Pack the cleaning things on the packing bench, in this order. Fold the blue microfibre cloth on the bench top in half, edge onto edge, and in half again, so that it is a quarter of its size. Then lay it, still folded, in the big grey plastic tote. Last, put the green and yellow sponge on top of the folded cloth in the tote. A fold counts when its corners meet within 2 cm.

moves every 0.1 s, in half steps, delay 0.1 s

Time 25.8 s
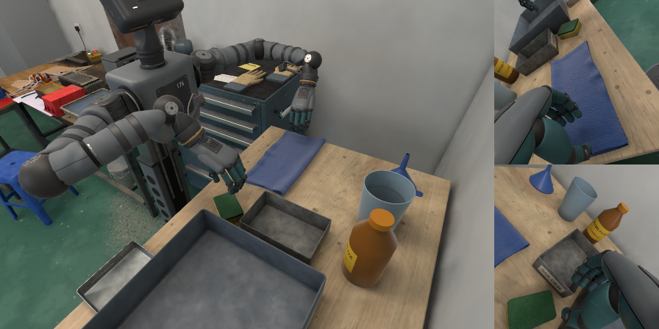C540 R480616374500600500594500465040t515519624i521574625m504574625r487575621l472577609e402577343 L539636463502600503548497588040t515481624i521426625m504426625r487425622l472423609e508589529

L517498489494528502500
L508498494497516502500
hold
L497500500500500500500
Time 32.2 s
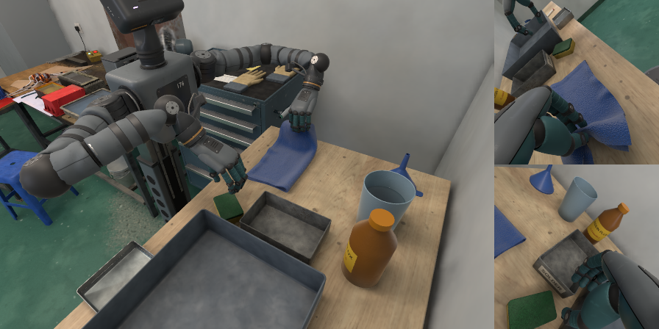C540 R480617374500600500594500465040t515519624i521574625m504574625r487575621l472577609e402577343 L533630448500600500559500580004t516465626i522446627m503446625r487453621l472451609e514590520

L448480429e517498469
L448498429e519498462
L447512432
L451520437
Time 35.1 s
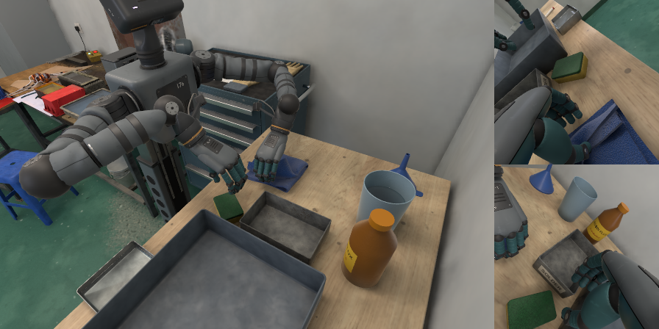C540 R480617374500600500594500465040t515519624i521574625m504574625r487575621l472577609e402577343 L505645409500600500560500580037t515479624i521427626m504428626r487427621l472426609e522598493

L481458479
L490442490
L498436501498498501500
L515434526497492502500
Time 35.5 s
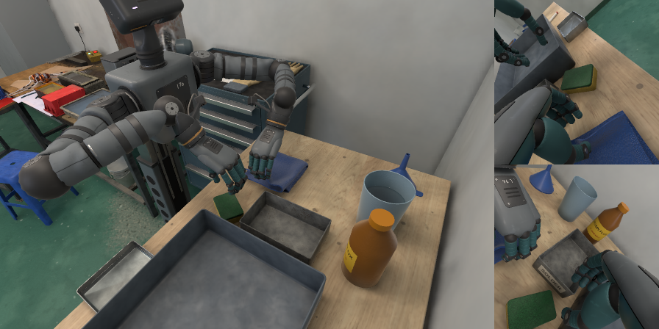C540 R480617374500600500594500465040t515519624i521574625m504574625r487575621l472577609e402577343 L503633406500600500559500581036t515479624i521427626m504428626r487427621l472425609e523593489

R502500506t500497500i500503500m500503500r500503500l500503500 L533436553495486504500
R511500527500492500500t500492500i500509500m500509500r500508500l501506500 L547444570492482503500
R522502548500484500500t500486500i500514500m500514500r500514500l501511500 L555456577491480505500
R534506570500478500500t500487500i500513500m500513500r500513500l501510499 L559464579492480506500e475486582
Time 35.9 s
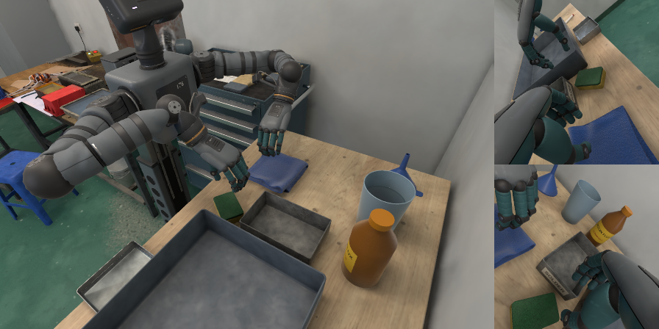C540 R484617381500600500596500473061t515509624i521585625m504585625r487586622l473586610e407577343 L514620422497600493546508588036t515479624i521427626m504428626r487427621l472425609e521590506

R541512582500474500500 L559470579494478505500
R542518586500470500500i500503500l500504499 L560472577494478502500
R542522586499470498500 L561476575492478503500
R539526583500472497500 L562480573492476503500
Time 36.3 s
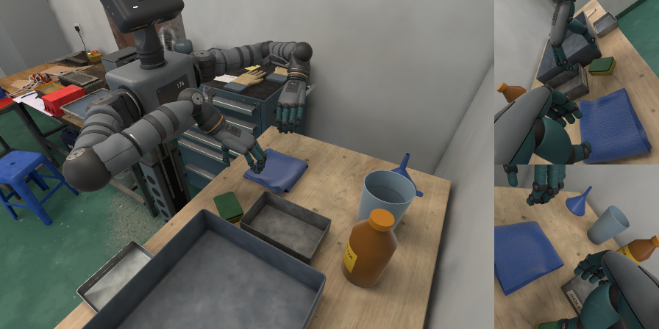C540 R494621400500600499600500495072t515503624i521590625m504590625r487591621l473590609e425577347 L528614439496599486530515594036t515479624i521427626m504428626r487427621l472425609e513587522

R538532582502472499500l499503499 L563482575494476502500
R537538577500474500500 L562486573494476502500
R535542571502476499500 L560492570493476501500
R526536556502480499500 L547496554494480499500
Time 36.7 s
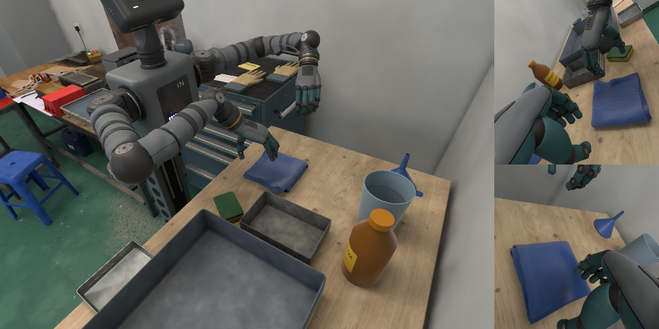C540 R502630417499600500599501515072t515503624i521590625m504590625r487591621l473591609e441582355 L543612454498598480512520597036t515479624i521427626m504428626r487427621l472425609e506586532

R515526536500486497500 L531496537497488500500
R505514516 L512498516500494500500
R498504504
L497500500
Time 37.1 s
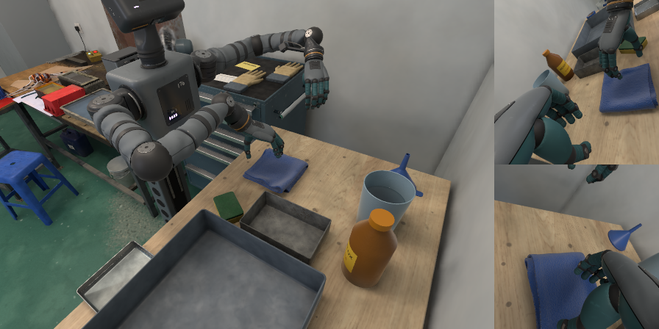C540 R504633421500600500598500519072t515503624i521590625m504590625r487591621l473591609e445584357 L546612458498598479508521598036t515479624i521427626m504428626r487427621l472425609e504585533

R497500500500500500500 L497498500
hold
R496502498
R494522495500504500500
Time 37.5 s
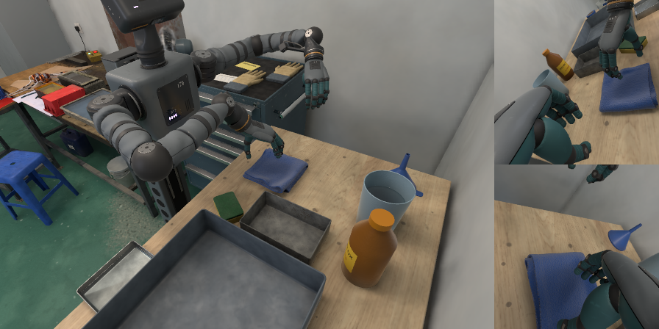C540 R504634420500600500598500519072t515503624i521590625m504590625r487591621l473591609e445584357 L546612458498598479508521598036t515479624i521427626m504428626r487427621l472425609e504585533

R490544490500506500500
R493548491500504500500
R495544494
R496534498500502500500
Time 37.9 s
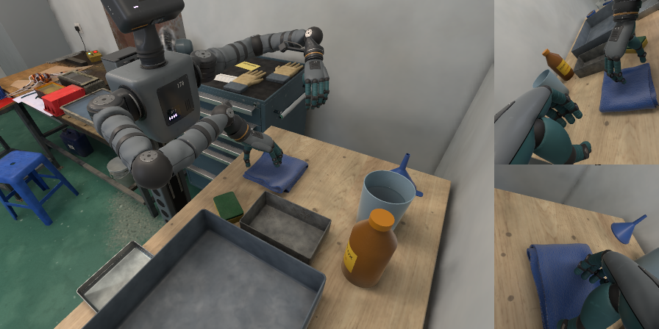C540 R503644419500600500599500516072t515503624i521590625m504590625r487591621l473591609e444590357 L546612458498598479508521598036t515479624i521427626m504428626r487427621l472425609e504585533

R496526501
R496524501
R497522500
R497514500
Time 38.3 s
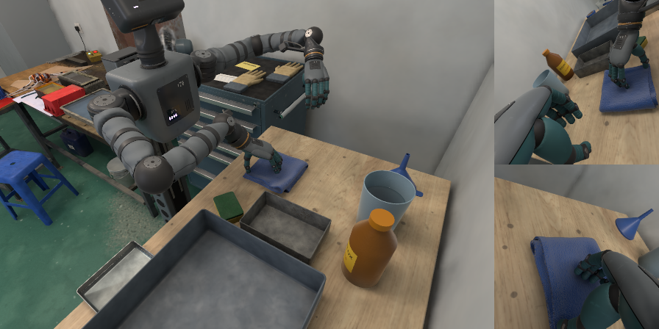C540 R503649419500600500599500516072t515503624i521590625m504590625r487591621l473591609e443594357 L546612458498598479508521598036t515479624i521427626m504428626r487427621l472425609e504585533

hold
hold
Rt500503500i500497500m500497500r500497500l500497501
Rt500506500i500495500m500495500r500495500l500495501
Ri500494500r500495500
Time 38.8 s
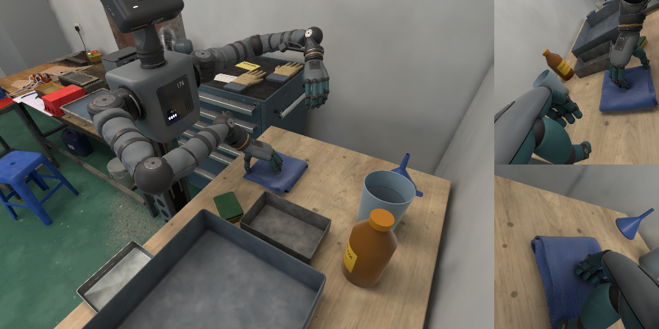C540 R503649419500600500599500515070t515504624i521589625m504589625r487589621l473587610e443594357 L546612458498598479508521598036t515479624i521427626m504428626r487427621l472425609e505585533

Rt500506500i500494500m500495500r500495500l500498499
Rt500506500i500494500m500495500r500495500l499502499
Ri500494500m500495500r500495500l499503498
Rt501505500i500494500m500495500r500495500l499508498
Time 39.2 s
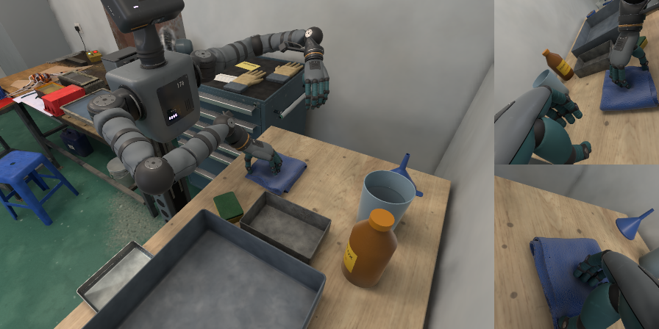C540 R503649419500600500599500516058t514509624i521583625m504583625r487583621l473582611e443594357 L546612458498598479508521598036t515479624i521427626m504428626r487427621l472425609e505585533

Rt501505500i500495500m500495500r500495500
Rt501505500i500495500m500495500r500495500
Rt500505500i500495500r500495500
Rt500505500i500495500m500496500r500495500
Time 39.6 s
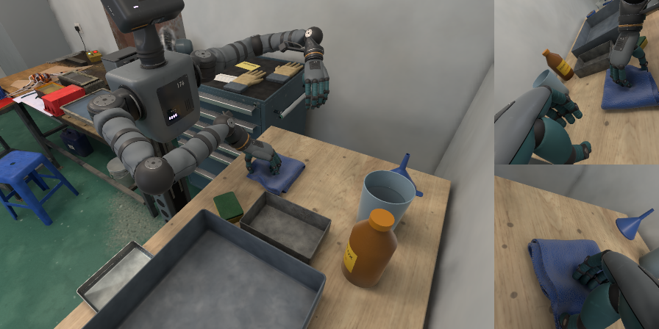C540 R503649419500600500599500516051t515513624i521579625m504578625r487578621l473590609e443594357 L546612458498598479508521598036t515479624i521427626m504428626r487427621l472425609e505585533

Rt500505500i500495500m500496500r500495500
Ri500495500m500496500r500495500
Rt500504500i500495500m500496500r500495500
Rt500504500i500495500m500496501r500495500
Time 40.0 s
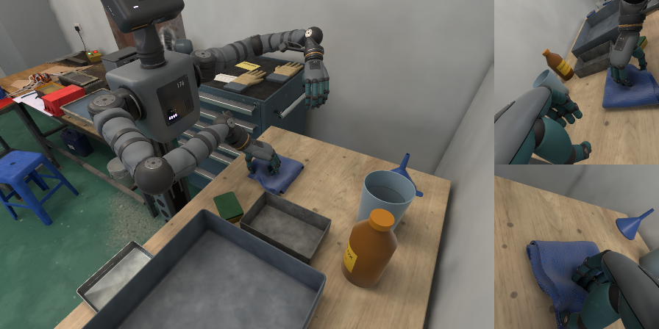C540 R503649419500600500599500516043t515516624i521575625m504574625r487572622l473590609e443594357 L546612458498598479508521598036t515479624i521427626m504428626r487427621l472425609e505585533

Rt500504500i500495500m500496501r500495500
Rt500504500i500495500m500496500r500495500
Rt500504500i500495500m500495500r500495500
Rt500504500i500495500m500495500r500495500
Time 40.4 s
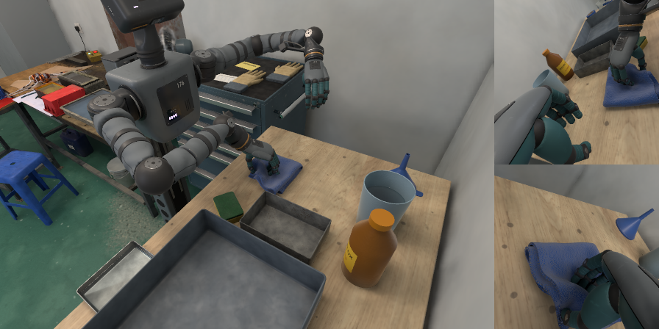C540 R503649419500600500599500516035t515519624i521569626m504569625r487566622l473590609e443594357 L546612458498598479508521598036t515479624i521427626m504428626r487427621l472425609e505585533

Rt500504500i500494500m500496500r500495500
Rt500505500i500494500m500495500r500495500
Ri500494500m500495500r500494500
Rt500505500i500493500m500495500r500494500
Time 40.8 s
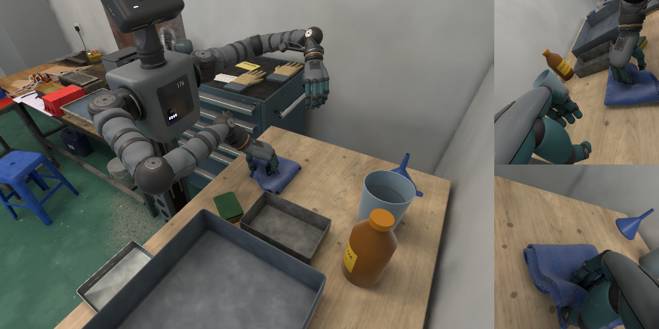C540 R503649419500600500599500516028t515521625i521564626m504564625r487561622l472590609e443594357 L546612458498598479508521598036t515479624i521427626m504428626r487427621l472425609e505585533

Rt500506500i500493500m500495500r500494500
Ri500492499m500495500r500494499
Rt500507500i500491499m500495500r500493499
Rt500502499i500491499m500495500r500493499
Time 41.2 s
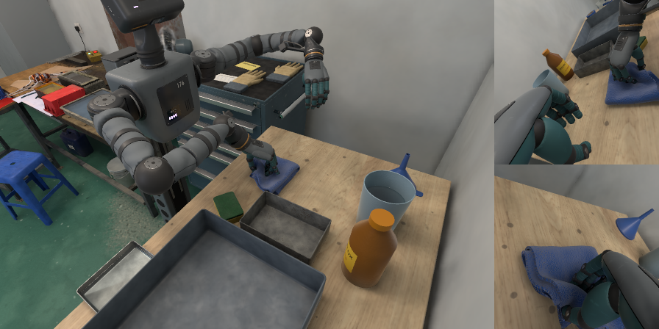C540 R503648419500600500599500516022t515522625i521559626m504559626r487556622l472590609e443594357 L546612458498598479508521598036t515479624i521427626m504428626r487427621l472425609e505585533

Ri500493499m500494500
Ri500498499m500494500r500494500
Rm500494500r500494500
Rm500493499
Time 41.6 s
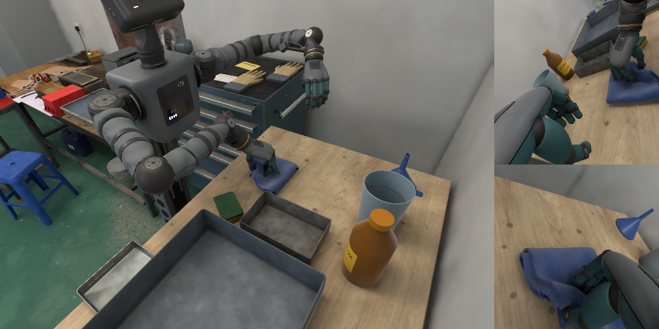C540 R503648419500600500599500516020t515520625i521556626m504555626r487550623l472590609e444594357 L546612458498598479508521598036t515479624i521427626m504428626r487427621l472425609e505585533

Ri500497499m500498499r500498499
Rt501518497i499490497m501495497
Rt502531491i499484493m501492495l500499500
Rt504539486i499480491m501490494
Rt504537486i499480491m501489495r501498499l501498501
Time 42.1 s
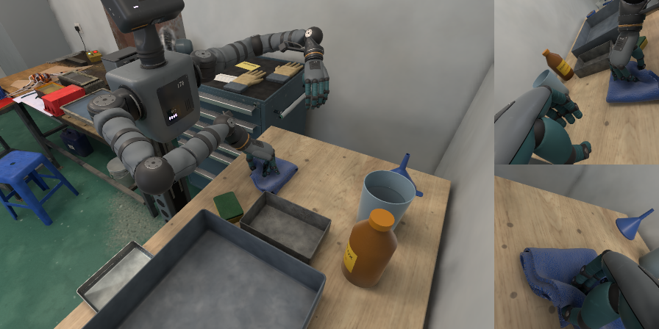C540 R503649419500600500599500516013t515525624i520553625m504553625r487549622l472589609e443594357 L546612458498598479508521598036t515479624i521427626m504428626r487427621l472425609e505585533

R496500498l501498501
R499484498m501488495
R504466499t504536485i501479491m500487494l500499500
R507452502t504537485l500501500
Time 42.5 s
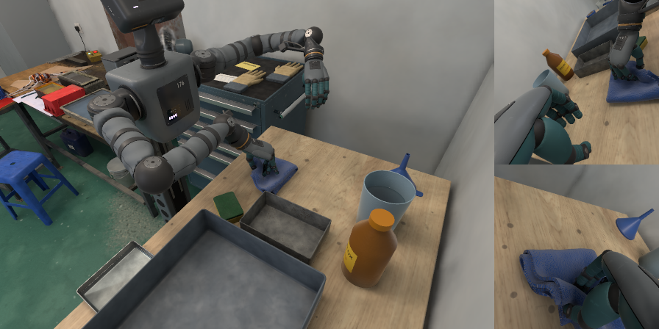C540 R504645419500600500599500516012t514525624i519552625m504552626r487549622l472587610e444592357 L546612458498598479508521598036t515479624i521427626m504428626r487427621l472425609e505586533

R507444502
R506450501t505538485i499478491m504487495
R504458499
R500476500t505540484i498478489m504487494
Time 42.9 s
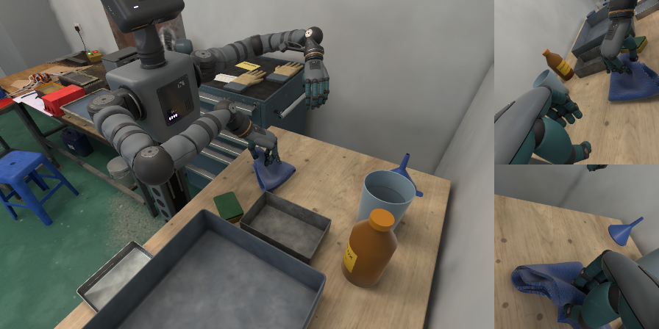C540 R506634419500600500599500515011t515524625i521550625m503550626r487549622l472588610e445585358 L546612458498598479508521598036t515479624i521427626m504428626r487427621l472425609e504585533

Ri498479489m502487493
Rt504542483
Ri497478489
Rm503487493
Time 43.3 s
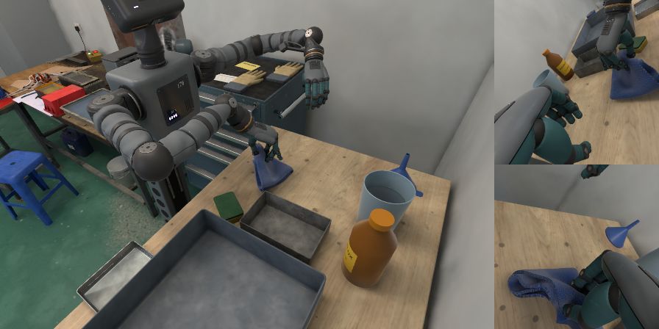C540 R506634419500600500599500515011t515525625i521550626m503550627r487549622l472588610e445585358 L546612458498598479508521598036t515479624i521427626m504428626r487427621l472425609e504585533

hold
hold
hold
R498474494500504500500
R500446487500508500500
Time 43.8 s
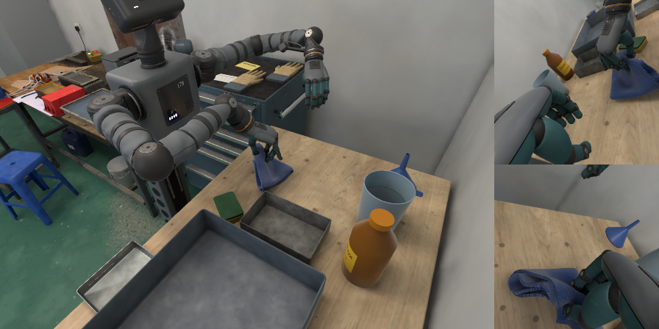C540 R506632419500600500599500514011t515525625i522550626m501550626r487548622l472588610e445583358 L546612458498598479508521598036t515479624i521427626m504428626r487427621l472425609e504585533

R501428479500514500500
R502420473500518500500
R505414461500524500500
R506414449500528500500
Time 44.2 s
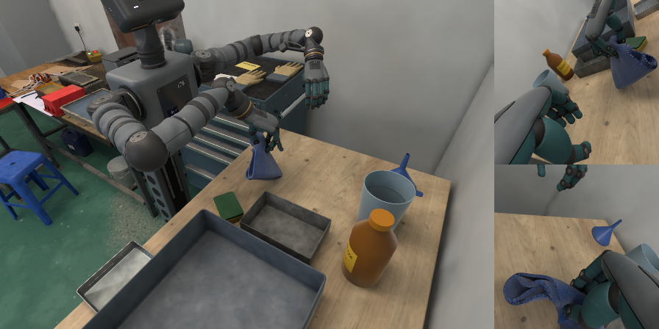C540 R507614413500600500600500501011t514525625i522550626m501550626r487549622l472588610e443573357 L546612458498598479508521598036t515479624i521427626m504428626r487427621l472425609e504585533

R505424438500532500500
R503436426499534498500
R495450412499534496500
R486462404499534496500
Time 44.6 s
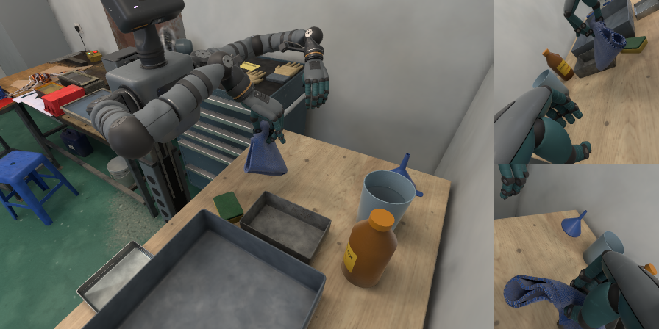C540 R509601399501600500598499479011t513525625i522550626m501550626r487549622l472588610e437567355 L546612458498598479508521598036t515479624i521427626m504428626r487427621l472425609e504585533

R481470401499532496500
R478476400498530494500
R475480400495530494500
R474482401495528494500
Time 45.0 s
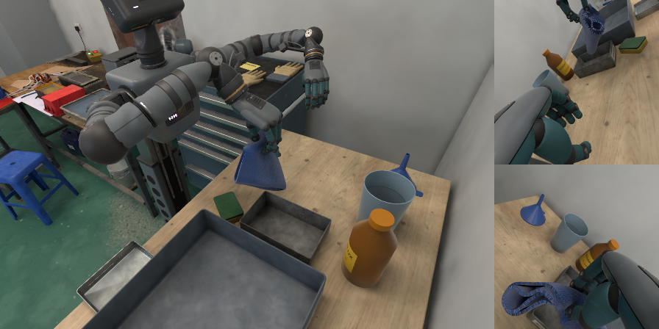C540 R505595377505600499590495456010t511525624i522550626m501550627r487549622l472588610e426566350 L546612458498598479508521598036t515479624i521427626m504428626r487427621l472425609e504585533

R475484400495526494500
R474488398496526495500
R474494398496524495500
R477498399498524497500
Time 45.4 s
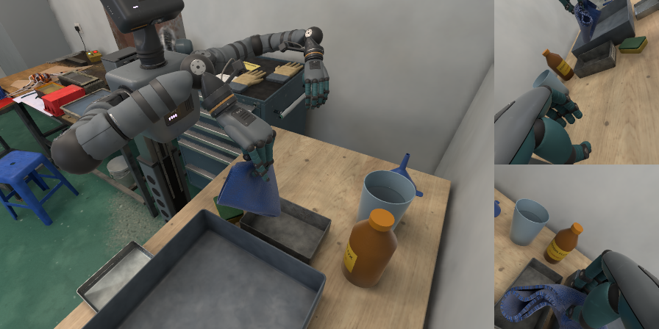C540 R500592354508600494579490439010t510525624i522550625m501551627r487550623l472588610e416568346 L546612458498598479508521598036t515479624i521427626m504428626r487427621l472425609e504585533

R477500399497524500500t509541484
R479502398497522500500r501494497
R479508398498522497500
R479510398498520497500
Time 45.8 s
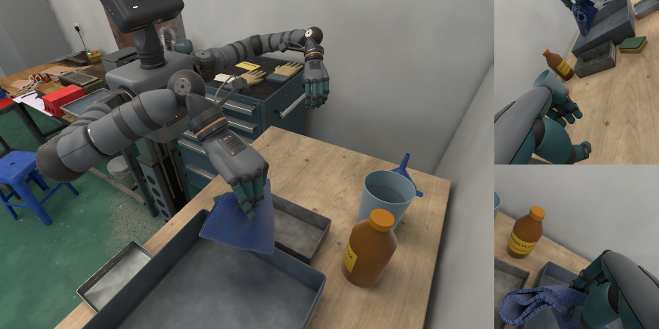C540 R496592331508599492567489427010t509525624i522549625m501551627r487549622l472588610e411571345 L546612458498598479508521598036t515479624i521427626m504428626r487427621l472425609e504585533

R477512399497520500500
R478516400497520500500
R481520401498520497500
R481522401498520497500
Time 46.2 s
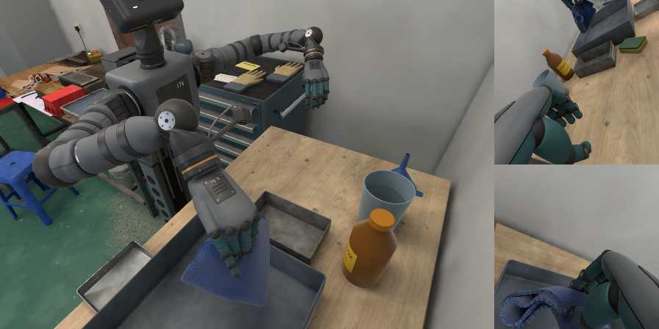C540 R491596308507599490555488418010t508525624i522549625m501551627r487549622l472588610e411573344 L546612458498598479508521598036t515479624i521427626m504428626r487427621l472425609e504585533

R481528404497518500500
R482536412497516500500
R485552435500512500500
R487562467504508502500
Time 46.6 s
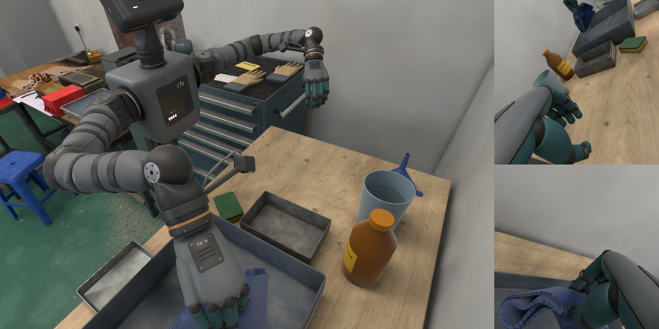C540 R488603288505599489544487411010t507524624i521548625m501551627r487549622l472588610e415576344 L546612457498598479508521598036t515479624i521427626m504428626r487427621l472425609e504585533

R487562503514506505500
R482556529522502508500
R479548544523500510500
R477542548523500510500
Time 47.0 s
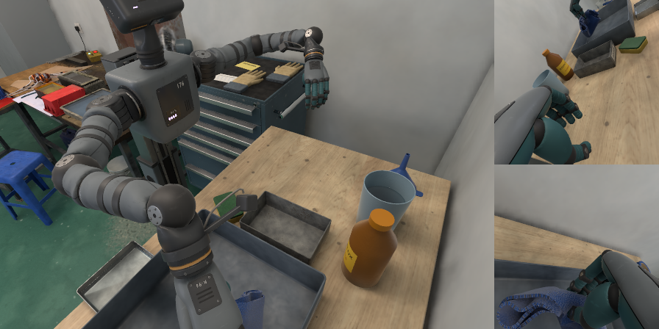C540 R484617289500600501542501409010t507524624i521547625m501550627r487549622l472588610e414580344 L546612457498598479508521598036t515479624i521427626m504428626r487427621l472425609e504585533

R477538551523500510500
R477536551523500510500t511543483
R477536551524500512500
R475536550524500512500
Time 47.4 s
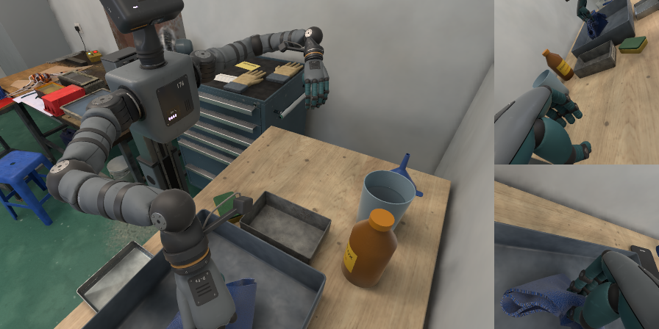C540 R478627302491598520541522412010t508523625i521547625m502550626r487548622l472588610e411582343 L546612458498598479508521598036t515479624i521427626m504428626r487427621l472425609e504585533

R477534546520500510500
R479532542516500508500
R481528538513502507500
R483524534512500506500
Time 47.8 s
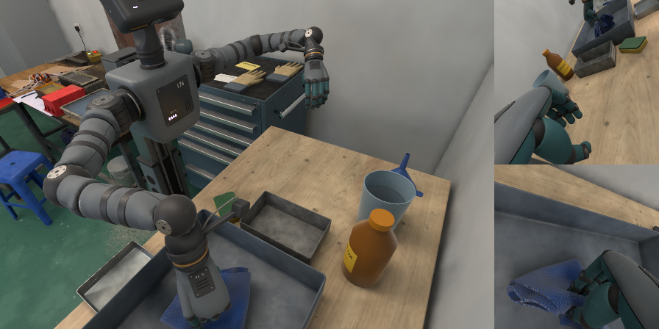C540 R474633311486594531540534415010t508523625i521547624m502550626r487548621l472588610e408585343 L546612458498598479508521598036t515479624i521427626m504428626r487427621l472425609e504585533

R485522529511500504500
R487518523
R491510515504500502500
hold
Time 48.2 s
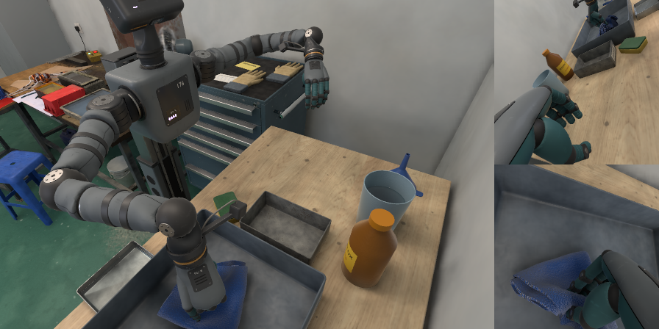C540 R472638317483592536539540417010t508523625i521546624m502549626r487548621l472588610e406586343 L546612458498598479508521598036t515479624i521427626m504428626r487427621l472425609e504585533

hold
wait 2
Rt510543484
R498500501t510538488i498488494m503492496r500501499
Rt508517496i500509501m502510500r498516502
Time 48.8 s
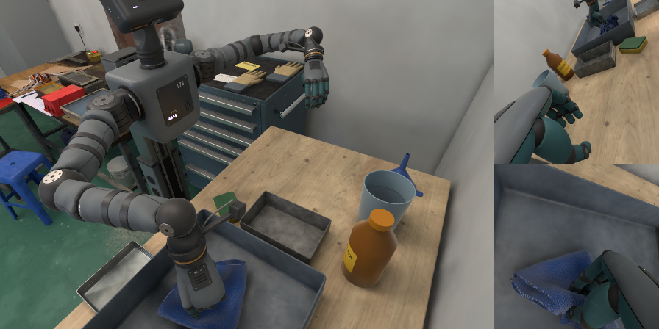C540 R472638317483591537539541417010t508523625i521547624m502550626r487548621l472588610e406586343 L546612457498598479508521598036t515479624i521427626m504428626r487427621l472425609e504585533

Rt507494500i501530502m500529501r498530502l501499500
Rt506485500i499533501m501529501r499528501l502494501
Rt505481500i498527498m501521498r501520499l501498500
Rm501511497r502507499l500502499
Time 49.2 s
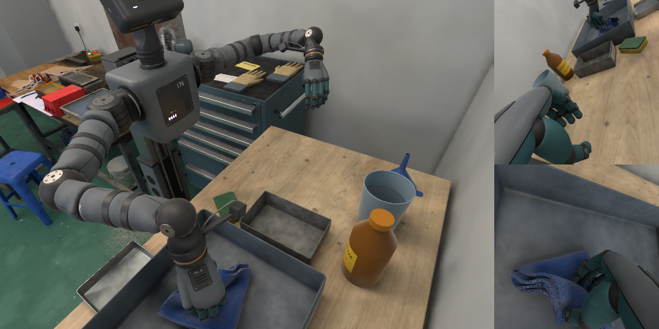C540 R472638317483591537538541417052t515513625i521580626m504579627r486578623l473581611e406586343 L546612458498598479508521598036t515479624i521427626m504428626r487427621l472425609e504585533

Rt500497499i500504499m500504498r501506499
hold
Rr500503499
hold
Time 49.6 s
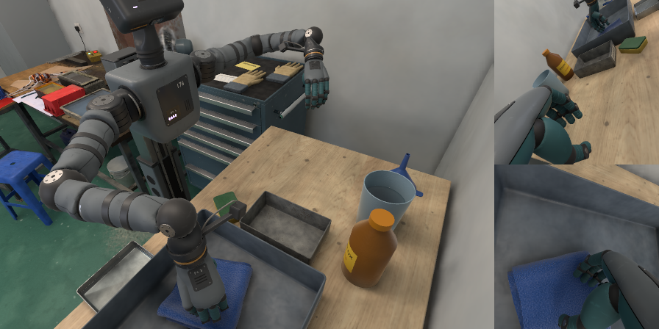C540 R472638317483591537538541417059t515510624i521584625m504584625r487584622l473582611e406586343 L546612458498598479508521598036t515479624i521427626m504428626r487427621l472425609e504585533

R496484505496500498500m500501500r500501500
R493462513489500496500
R488448517483500491500
R484444518476498488500l499504499
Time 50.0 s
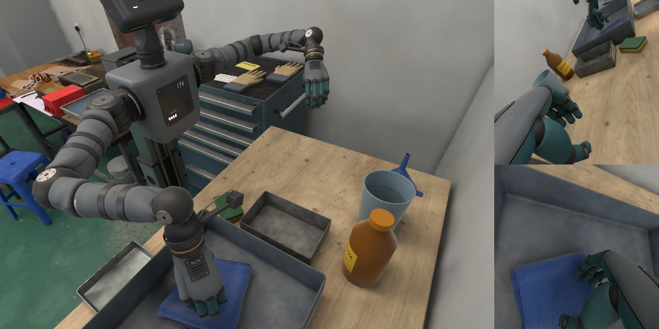C540 R471631319486595530540533414059t515510624i521584625m504584625r487585622l473583611e401584343 L546612458498598479508521598036t515479624i521427626m504428626r487427621l472425609e504585533

R482448516473494488500
R483454514472490487500l499504499
R483462511473488485500
R482468509475488484500l499504499
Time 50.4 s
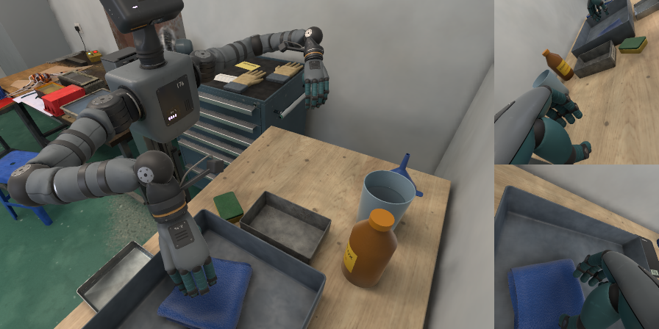C540 R467620321497600505549506413059t515510624i521584625m504584625r487585622l473584611e391583344 L546612458498598479508521598036t515479624i521427626m504428626r487427621l472425609e504585533

R481472508475488484500
R482476506475488484500
R486484505481490489500
Rl500502499
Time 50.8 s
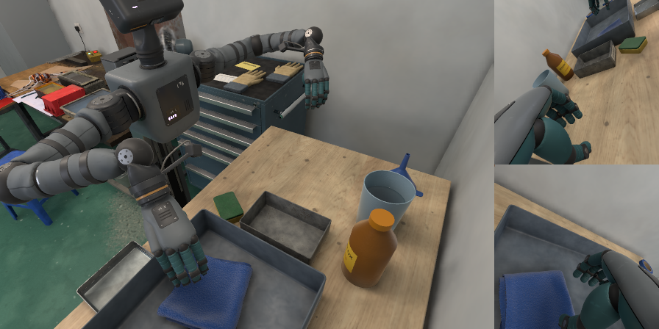C540 R465615322507599489555487418059t515510624i521584625m504584625r487585622l472587610e380583346 L546611458498598479508521598036t515479624i521427626m504428626r487427621l472425609e505585533

hold
Rl500501499
Rl500500499
R498498514503494500500t500494500i500506500m500505500r500505500l500506498
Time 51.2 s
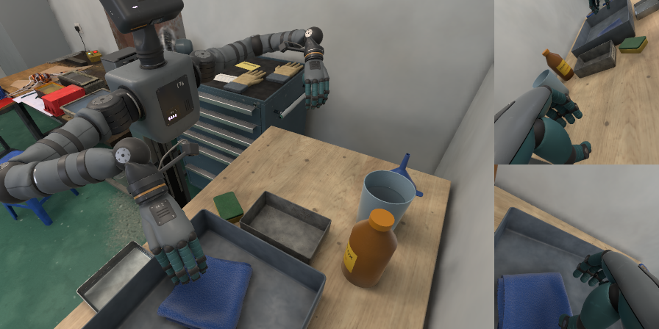C540 R465616322507599490555488418059t515510624i521584625m504584625r487585622l473585610e380583347 L546612457498598479508521598036t515479624i521427626m504428626r487427621l472425609e505586533

R502498532504484502500t500492500i500508500m500508500r500508500
R507500545505476504500
R509500551506472505500l499507498
R509500554508472507500 L498500501
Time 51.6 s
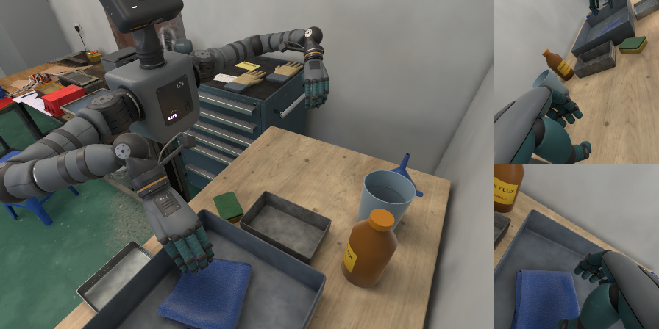C540 R466616331505600495568493428075t515502624i521591625m504592625r487592622l473590609e380583347 L546612458498598479508521598036t515479624i521427626m504428626r487427621l472425609e505585533

R507502555506472508500i500501500
R507502551505474506500
R506500544504478505500e509492498
R503500530502484503500
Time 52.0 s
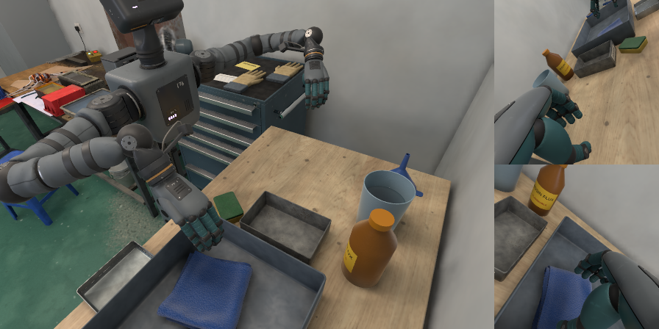C540 R468616343500600499582499443076t515502624i521592625m504592625r487593622l473593608e382582346 L546612458498598479508521598036t515479624i521427626m504428626r487427621l472425609e505586533

hold
R498500501
hold
hold
R500500513502492499500
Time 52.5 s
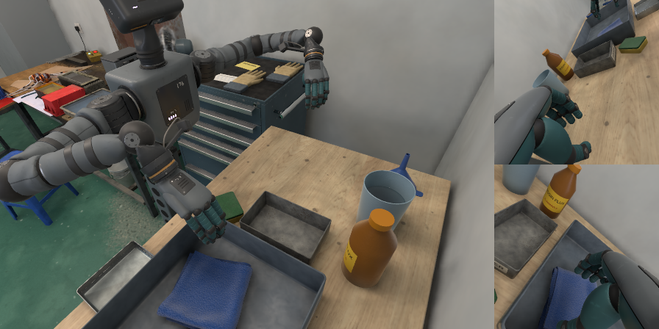C540 R468616343500600499583500445076t515502624i521592625m504592625r487593622l473593608e382582346 L546612458498598479508521598036t515479624i521427626m504428626r487427621l472425609e505586533

R504500535500478500500
R505502549500468500500
R506504553500466500500
R506506553500466500500
